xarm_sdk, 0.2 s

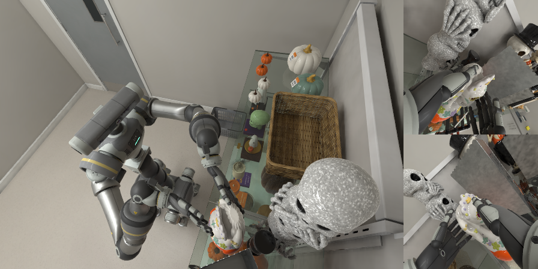R 568 -202 182, 74 67 -8, 66 -74 -12, 32, tips 46 87 62, 23 126 73, 2 137 73, -16 128 72, -33 102 74. L 590 -221 189, -15 -97 -19, -95 9 31, 43, tips 58 -73 73, 29 -124 77, 4 -134 79, -20 -127 75, -42 -104 69. Camera 668 -340 799, -26 48 -84, 94 32 -11
right.set_servo_cartesian([567.6, -202.1, 182.5, -122.0, -81.7, -16.0])
right.set_gripper_position(335)
right.move_thumb(46.4, 87.3, 62.2)
right.move_index(22.7, 125.9, 73.1)
right.move_middle(2.1, 137.5, 73.0)
right.move_ring(-15.7, 127.8, 71.9)
right.move_little(-33.4, 101.7, 73.6)
left.set_servo_cartesian([590.2, -220.7, 189.3, 122.2, -68.6, -39.4])
left.set_gripper_position(451)
left.move_thumb(57.8, -73.5, 72.7)
left.move_index(28.6, -123.7, 76.9)
left.move_middle(4.0, -133.9, 79.1)
left.move_ring(-20.0, -126.8, 74.7)
left.move_little(-41.9, -103.9, 68.6)

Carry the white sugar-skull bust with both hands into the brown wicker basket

right.set_servo_cartesian([567.4, -183.0, 193.6, -118.4, -82.0, -14.6])
right.set_gripper_position(162)
right.move_thumb(46.2, 87.4, 62.3)
right.move_index(22.7, 113.9, 87.1)
right.move_middle(7.1, 117.5, 96.1)
right.move_ring(-14.7, 109.8, 90.9)
right.move_little(-33.5, 102.2, 72.0)
left.set_servo_cartesian([571.0, -236.3, 203.7, 117.7, -69.0, -38.8])
left.set_gripper_position(296)
left.move_thumb(57.6, -73.7, 72.7)
left.move_index(28.8, -118.5, 83.6)
left.move_middle(5.7, -125.8, 87.8)
left.move_ring(-19.0, -114.8, 89.7)
left.move_little(-41.7, -102.1, 70.1)
